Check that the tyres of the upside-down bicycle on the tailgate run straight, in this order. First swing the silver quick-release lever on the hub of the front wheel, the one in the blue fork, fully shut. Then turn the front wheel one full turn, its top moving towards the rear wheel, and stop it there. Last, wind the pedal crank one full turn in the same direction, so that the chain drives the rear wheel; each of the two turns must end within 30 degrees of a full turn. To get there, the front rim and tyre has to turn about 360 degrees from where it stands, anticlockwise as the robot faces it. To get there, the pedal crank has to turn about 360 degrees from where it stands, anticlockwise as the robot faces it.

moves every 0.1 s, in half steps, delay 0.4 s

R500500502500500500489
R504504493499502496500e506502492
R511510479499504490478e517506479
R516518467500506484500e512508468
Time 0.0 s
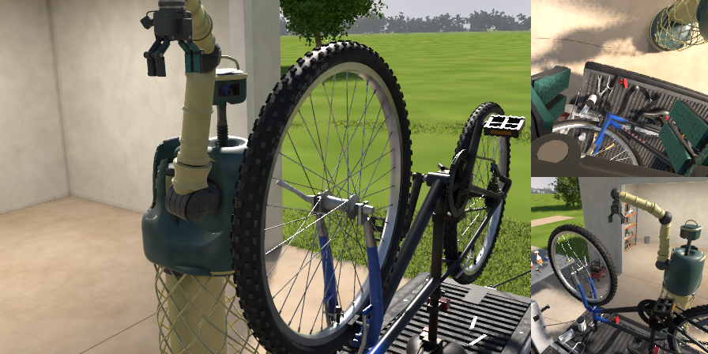C515 R445528596500600500560500580112e450520706

R520522458501508479466
R520522456500508477500
R518520456500508475460
R521522453499508473476e479502468
R524524450499510471487
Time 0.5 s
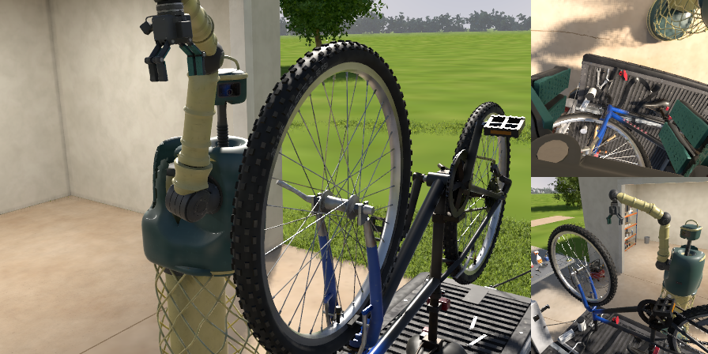C515 R448531591509600500562495578112e452521702

R528528447499510471500
R525530446498512469490
R527530446500512467500
R529528445500512467491e475508467
R531528443498512468500
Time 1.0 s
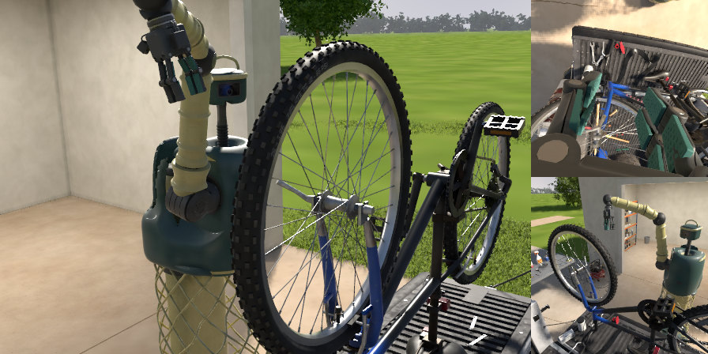C515 R454537578532595499565479573057e447522692

R532528440498512468490e485510467
R530526441500512467500e495512464
R530528441500512467491e511514462
R530528441498512468500e513516464
R529528443498512468490e520518464
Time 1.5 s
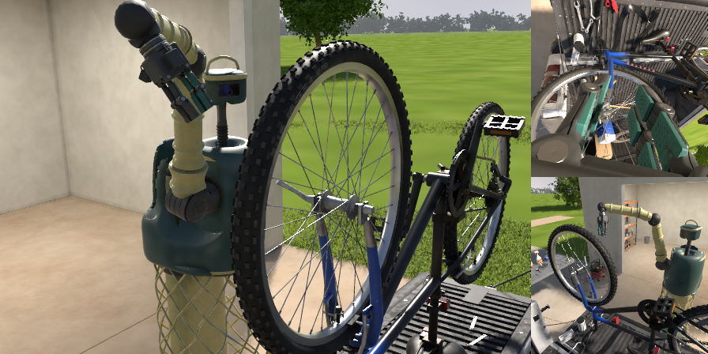C515 R462545562557582494564460566029e440524684

R525526444498510469500e515518463
R523524445499510471500
R522524447499512471500
R520524449499512471500e482514471
R522522455499510473500
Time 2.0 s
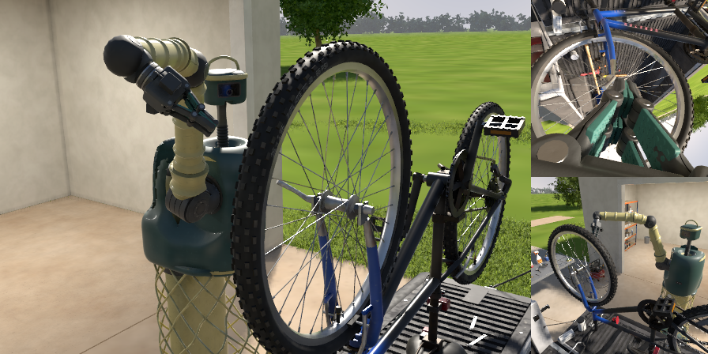C515 R469552546577562487556443559000e442529673

R525520461500508477500
R522518465499508480500
R516518467499508480500e491510480
R511512479498506486500
R506504492
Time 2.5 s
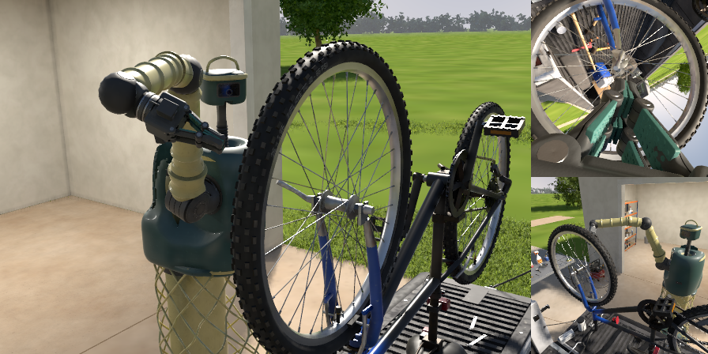C515 R475559532589542480546430555000e440533664

hold
hold
hold
R500500500
R506502499
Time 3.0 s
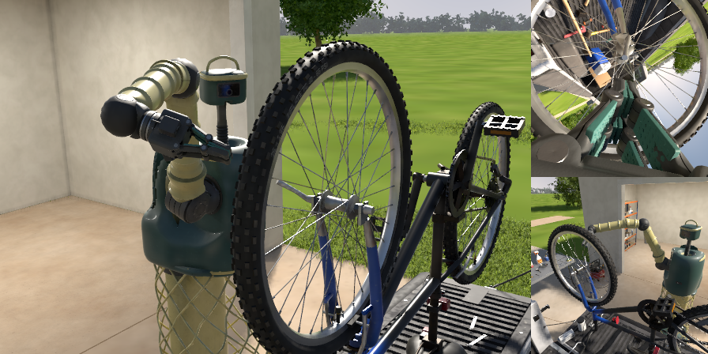C515 R478562525592531476540425553000e437535659

R521508495
R539514492
R553518489502498500500
R562520482e532516479
R565524479
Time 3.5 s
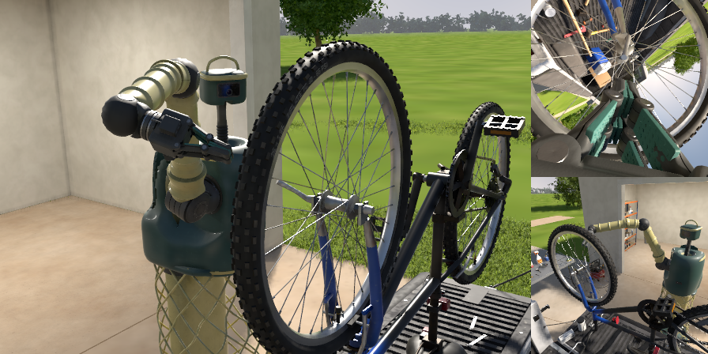C515 R479562525592531475540425553000e438535659

R567526481
R564522486e534518481
R559520487500500500500
R553518489
R543516489
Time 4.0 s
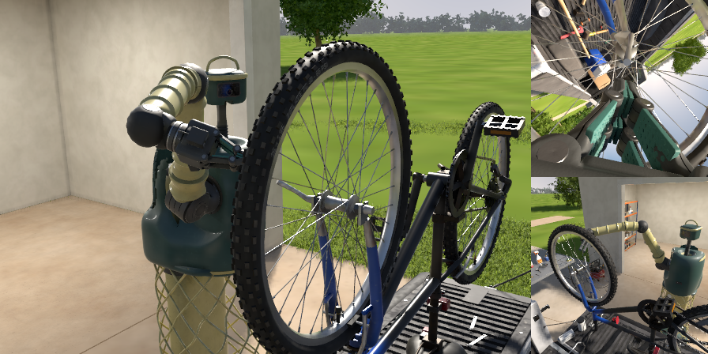C515 R494568521592532477539425553000e444539655

R521508495
hold
R499496504
hold
hold
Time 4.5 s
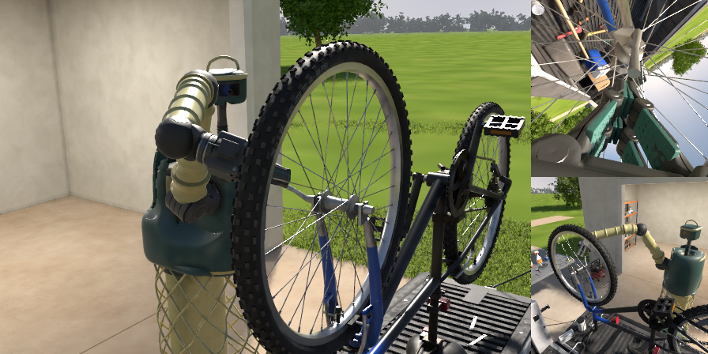C515 R508573517592532477539425553000e452543650

hold
R499500504
R498496509
R497494513e507494511
R495496514
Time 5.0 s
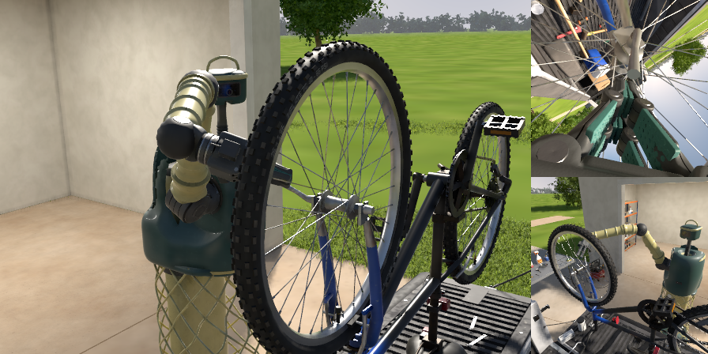C515 R508573517592531477539424553000e452543650

R495498512498502500500
R494500510
R492500510500502498500
R493500512
R495500512500502498500
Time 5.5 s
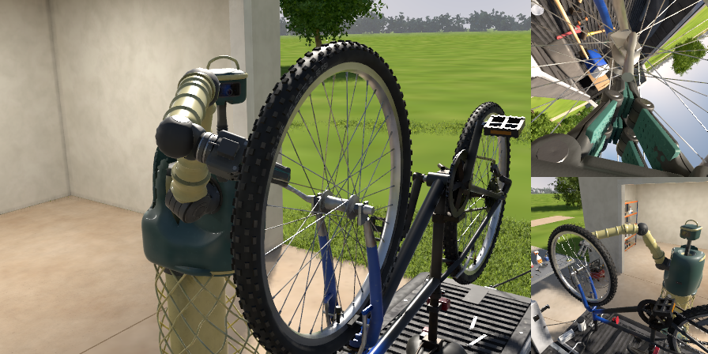C515 R507573519592531477539425553000e452542652

R495502512
R495502512498502499500
R494502510
R494502510500502498500
R495504512500502498500
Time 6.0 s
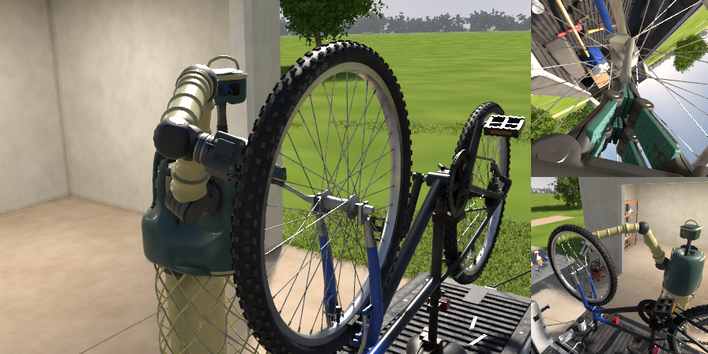C515 R505573521592530474539424553000e451540655

R495502512498502499500
R497502511498502500500
R497502511500504500500
R497502511500504498500
R497502513
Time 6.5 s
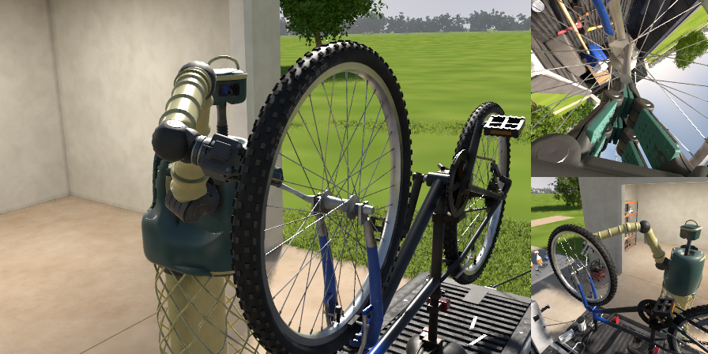C515 R503575524592528472539424553000e450537658

R497502513498502499500
R497504511498502499500e505494511
R497504511500502498500
R499504511500502498500
R499506511498502499500
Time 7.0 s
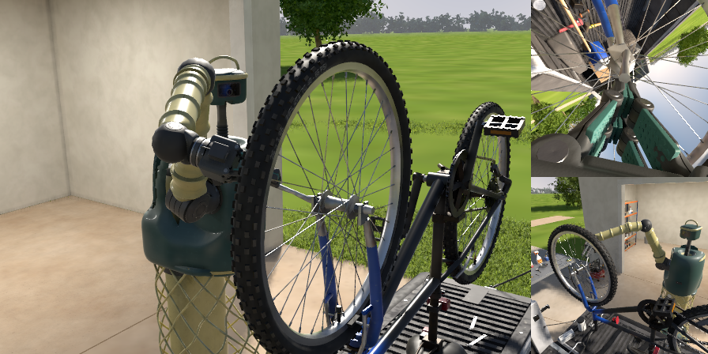C515 R502575526592526470539424553000e449535661

R499506511498502499500
R501504512500504498500
R501504512500504498500
R501504512498502499500
R501506512498502499500
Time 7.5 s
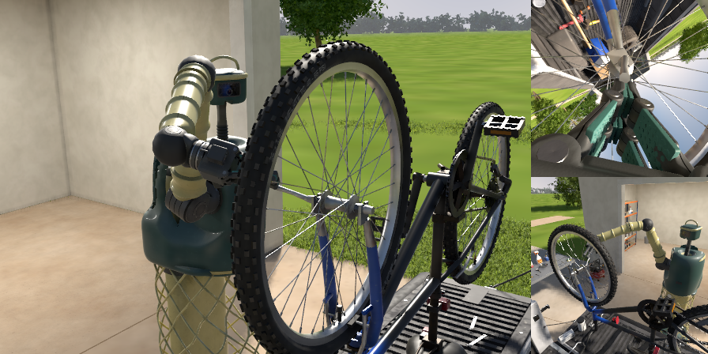C515 R501577529591524467539425553000e449534664

R501504510498504499500
R501506510500504498500e507496513
R501506512499504496500e518498512
R503506512497504497500e526500512
R502506510498504499500e530500511
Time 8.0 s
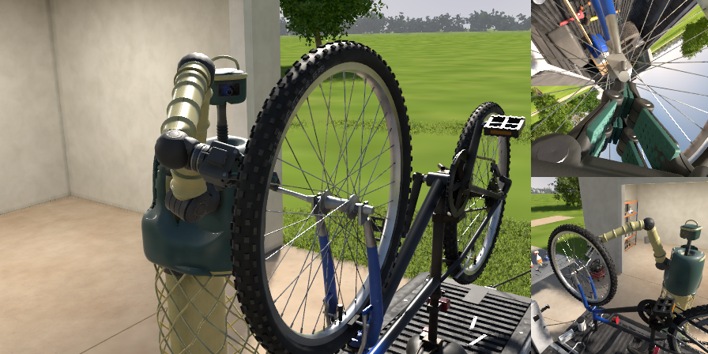C515 R501579531591522464539425553000e448532668

R502506510498504499500e523500511
R502508510497504497500
R502506510497504497500
R502504510499504496500
R502504508500504498500
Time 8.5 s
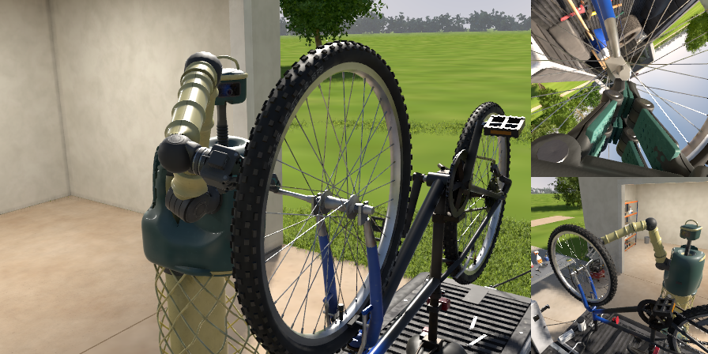C515 R502580534590519460539425553000e453531671

hold
hold
hold
R500500502
R501502506500502498500
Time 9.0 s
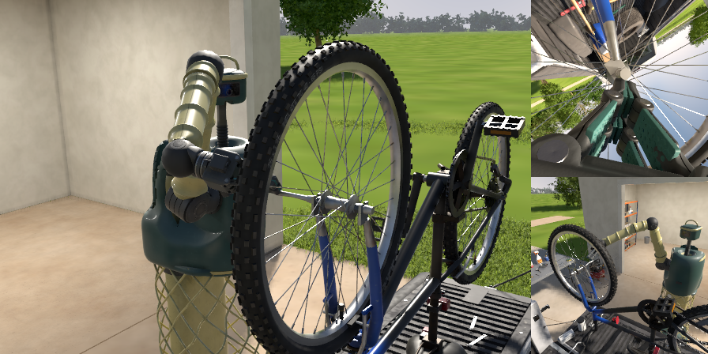C515 R502582536589516457539425552000e455531674

R504504509497502497500
R504506509497504497500e518502508
R502506508498504499500e534504510
R506506509498504499500e537506509
R508504508497504497500e534504510
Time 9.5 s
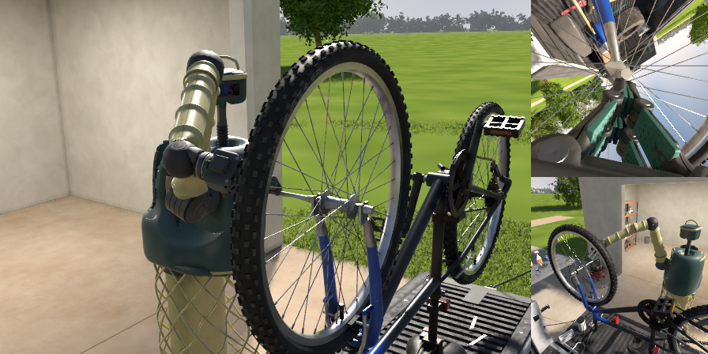C515 R502583536588515456539424552000e455530674

R506504509497504497500
R504506509497504497500
R504508507499504496500
R506508507499504496500
R508506506498504499500
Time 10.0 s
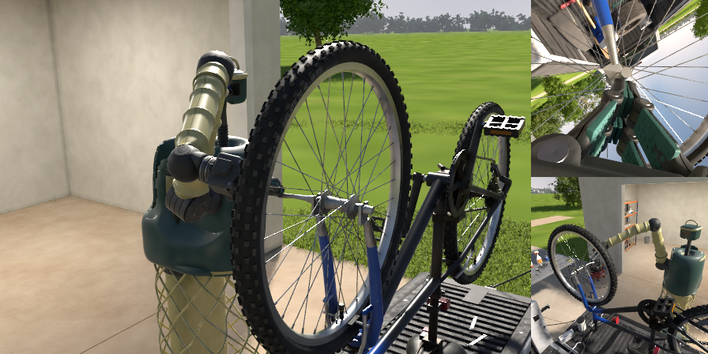C515 R503584538587512452539425553000e462531677

R508506506498504499500
R508506506497504497500
R508506506497504497500
R508506506497504497500
R507506504497506497500
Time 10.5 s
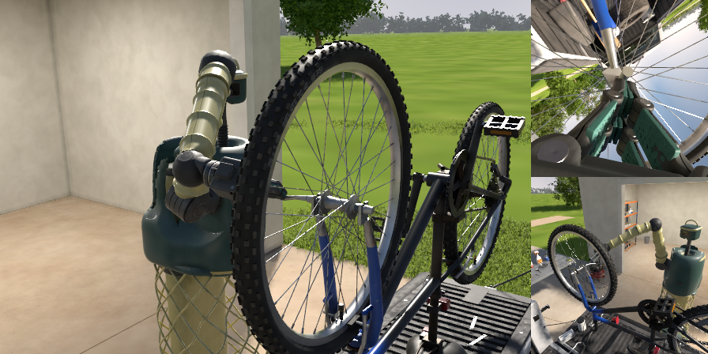C515 R505586540585509449539425553000e463531678

R507506504
R508506506500504498500
R507504504499504496500
R507504504497506497500
R509504504497506497500
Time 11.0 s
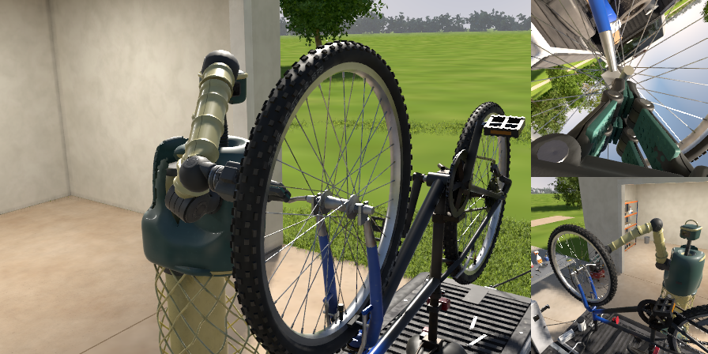C515 R506588541583505445539425553000e465531680

R509504504497504497500
R509504504497504497500
R507504502497504497500
R509504502497504497500e519506503
R509504504497504497500
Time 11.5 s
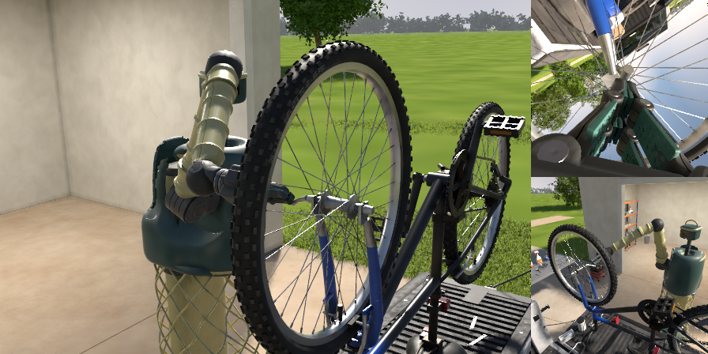C515 R508589542581501441539424552000e468531681

R511506503497506497500
R509506502
R509504502497504497500
R509504502497506497500
R509504502497506497500
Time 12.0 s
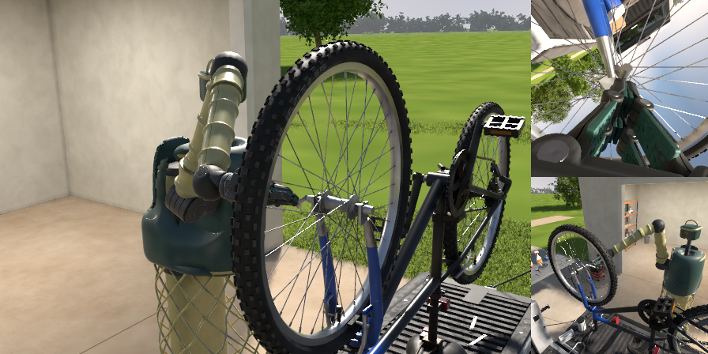C515 R511591542579497438539425553000e471532682

R509502502497504497500
R509502502497504497500
R508504500499504496500
R510504498499504496500
R510504499497506497500
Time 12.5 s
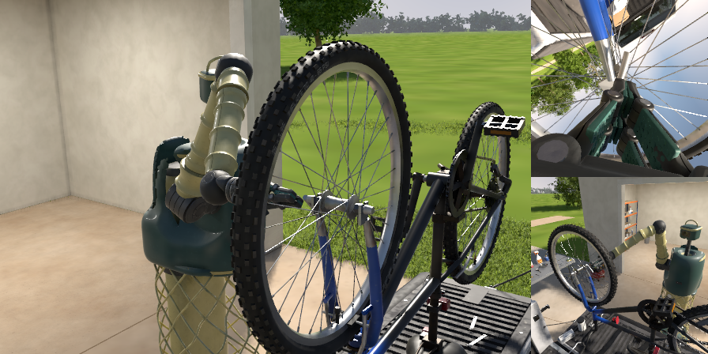C515 R513592543575494435539425553000e475533683

R508504500
R507502502498504499500
R506500500
R506500500498502499500
R506500500500502498500
